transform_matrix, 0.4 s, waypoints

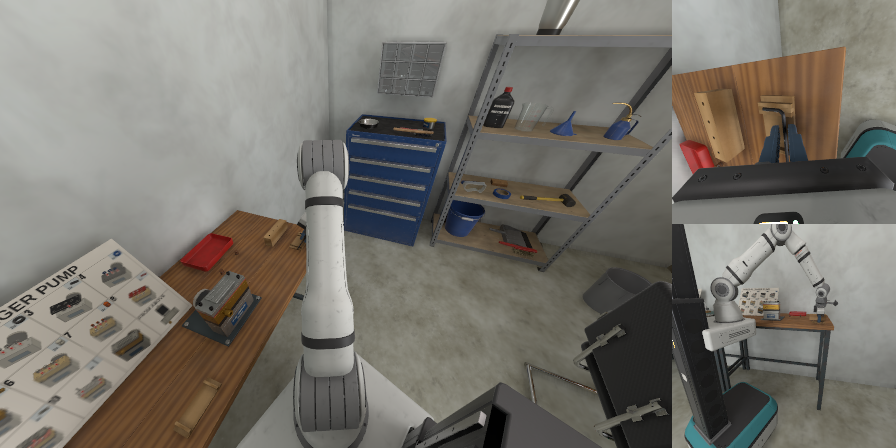R 526 -372 825, 44 16 -88, -83 -31 -47, 11. Base. Head -51 40. Camera -23 84 1496, 48 -59 -64, -77 -63 0
matrix: 0.346 -0.827 0.442 0.526 -0.938 -0.307 0.160 -0.372 0.003 -0.470 -0.883 0.825; gripper: 0.011
base: 0.000 0.000 0.000
head: -0.886 0.701

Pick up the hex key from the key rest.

matrix: 0.337 -0.831 0.443 0.526 -0.942 -0.299 0.155 -0.372 0.004 -0.470 -0.883 0.826; gripper: 0.001
